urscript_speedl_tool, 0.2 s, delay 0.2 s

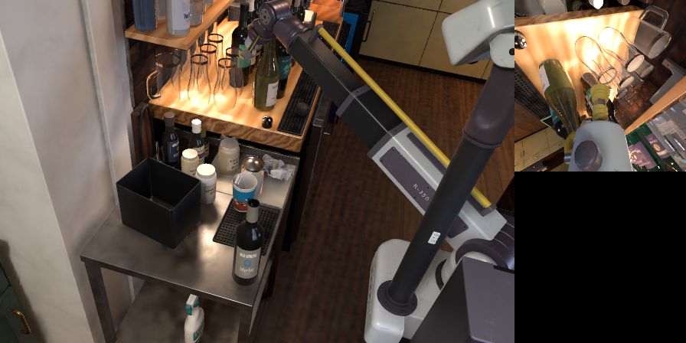R 10 588 1203, -39 83 40, -91 -40 -4, 40. Camera 1046, 6 65 76, 100 -9 0

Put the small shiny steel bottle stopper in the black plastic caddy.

speedl(in_tool([0.006, -0.152, 0.099, 0.50, 0.12, 1.04]), a=5)
rq_move(0)
